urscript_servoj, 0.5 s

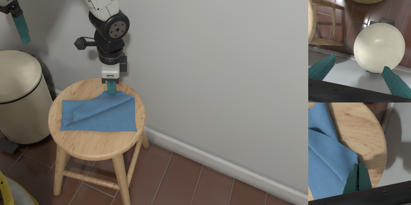R joints 4 90 -19 71 29 20 32, 613 -253 471, 0 0 -100, 89 46 0, 2. L joints -10 75 -7 91 -8 15 16, 591 75 577, 0 0 -100, 0 100 0, 110. Camera 175 -505 1114, 57 14 -81, 38 -92 11
servoj([0.0740, 1.5786, -0.3266, 1.2366, 0.5009, 0.3529, 0.5550]) # right
rq_move(250) # right
servoj([-0.1732, 1.3132, -0.1291, 1.5934, -0.1370, 0.2595, 0.2712]) # left
rq_move(0) # left

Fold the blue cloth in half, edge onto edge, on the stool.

servoj([0.1337, 1.3725, -0.2315, 1.5681, 0.3538, 0.1890, 0.2764]) # right
rq_move(255) # right
servoj([-0.1732, 1.3126, -0.1292, 1.5945, -0.1370, 0.2587, 0.2713]) # left
